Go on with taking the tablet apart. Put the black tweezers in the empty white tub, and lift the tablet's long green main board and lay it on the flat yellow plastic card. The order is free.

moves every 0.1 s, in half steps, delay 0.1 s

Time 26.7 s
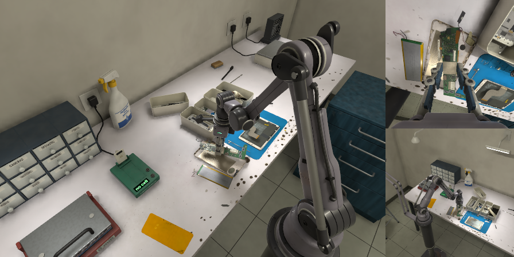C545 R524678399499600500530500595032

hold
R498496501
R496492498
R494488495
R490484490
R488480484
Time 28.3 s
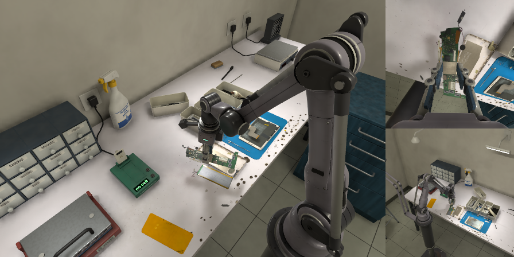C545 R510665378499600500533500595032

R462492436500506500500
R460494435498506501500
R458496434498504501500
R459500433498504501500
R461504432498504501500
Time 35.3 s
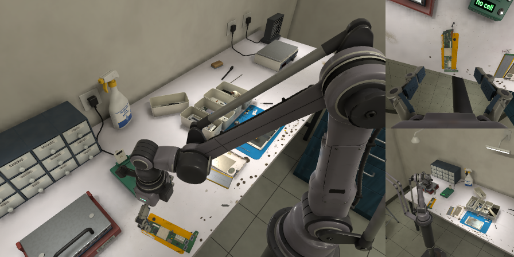C545 R474652323500600500543500590106

R500484500
R499492498
hold
R500500500
hold
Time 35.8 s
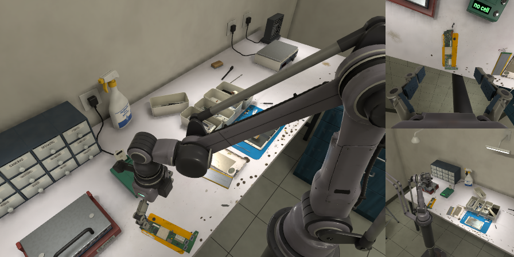C545 R474648323500600500543500590106

hold
hold
hold
hold
hold
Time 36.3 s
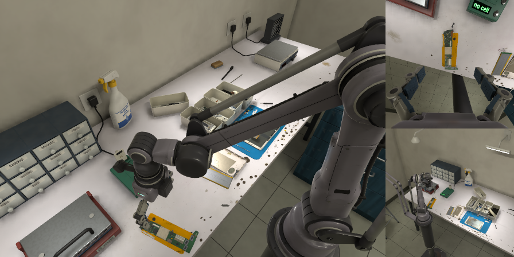C545 R474648323500600500543500590106

hold
hold
hold
hold
hold
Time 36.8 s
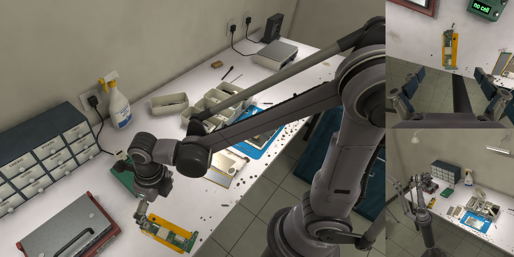C545 R474648323500600500543500590106

done
